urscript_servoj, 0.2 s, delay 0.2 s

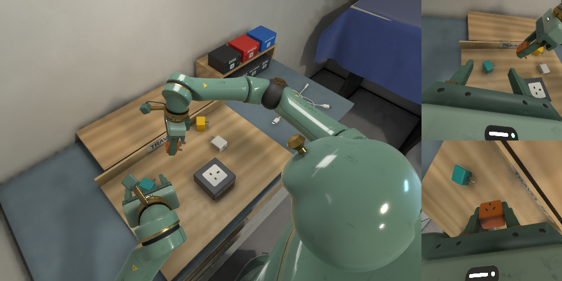R joints 98 25 -73 85 -126 109 -29, 579 -76 116, 6 25 -97, 79 -60 -11, 43. L joints 63 27 -40 139 78 -126 88, 502 84 179, 74 -35 -58, -42 -91 0, 77. Torso joints 231. Base. Camera 207 201 737, 37 -48 -80, -78 -62 1
servoj([1.7052, 0.4432, -1.2753, 1.4762, -2.2043, 1.9083, -0.5016]) # right
rq_move(155) # right
servoj([1.1003, 0.4717, -0.7022, 2.4307, 1.3544, -2.1952, 1.5301]) # left
rq_move(77) # left
set_torso([0.231])
set_base([0.000, 0.000, 0.0000])

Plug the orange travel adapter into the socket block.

servoj([1.5676, 0.6145, -1.0833, 1.7543, -2.1248, 1.7462, -0.4598]) # right
rq_move(177) # right
servoj([1.1014, 0.4711, -0.7036, 2.4307, 1.3546, -2.1974, 1.5325]) # left
set_base([0.000, 0.000, -0.0002])
